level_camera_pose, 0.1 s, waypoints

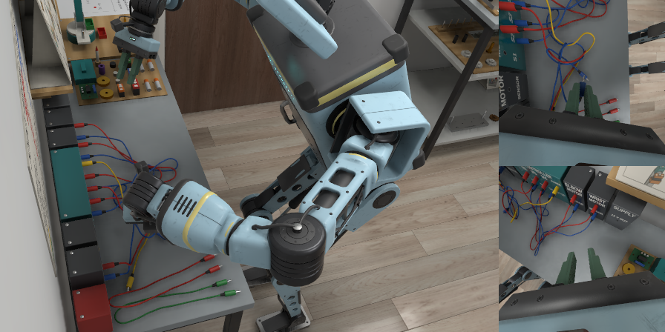R -216 927 1168, -25 86 -44, -88 -1 48, 23. L -87 995 748, 4 91 41, 99 -7 7, 10. Base. Camera 1110, 9 72 69, 99 -13 0
R446732542475586456412499548023 L478749437504591541599493507010 B500500500

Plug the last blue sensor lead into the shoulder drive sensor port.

R446732542475586456413500549023 L474748436478590537582497558000
